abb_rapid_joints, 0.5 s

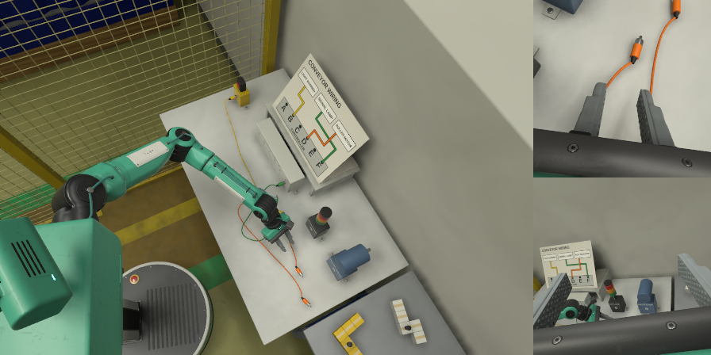R joints 47 46 8 142 -108 82 32, 466 -246 660, 81 56 -15, 55 -83 -11, 110. L joints 48 41 -71 88 71 -39 -18, 657 142 92, 37 -54 -75, -83 -56 0, 32. Torso joints 779. Base. Camera 468 -140 1460, 10 38 -92, 99 -16 5
T_ROB_R: MoveAbsJ [47.1,46.1,7.8,141.7,-107.6,81.9,31.8], vmax, fine, tool0;
T_ROB_R: g_MoveTo 110.0;
T_ROB_L: MoveAbsJ [47.5,40.7,-70.5,87.6,71.0,-39.0,-18.1], vmax, fine, tool0;
T_ROB_L: g_MoveTo 32.4;
Set_torso [779.5];
Set_base [0.0,0.0,0.0];

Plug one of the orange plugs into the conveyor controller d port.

T_ROB_R: MoveAbsJ [47.0,46.1,7.9,141.9,-107.5,81.9,31.8], vmax, fine, tool0;
T_ROB_L: MoveAbsJ [48.2,30.7,-71.0,74.0,84.3,-40.5,-41.3], vmax, fine, tool0;
